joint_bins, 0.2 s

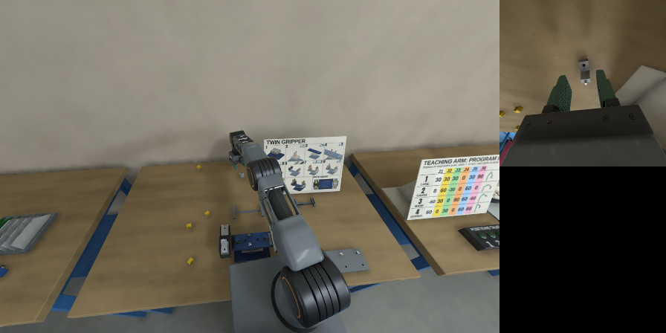R joints -9 73 38 0 69 -13, 688 95 81, -1 0 -100, 37 -93 0, 43. Torso joints 585. Base. Head -10 46. Camera 19 153 763, 68 -12 -72, -17 -98 0

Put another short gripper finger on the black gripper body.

129 113 164 128 107 126 117 128 128 128 128 128 128
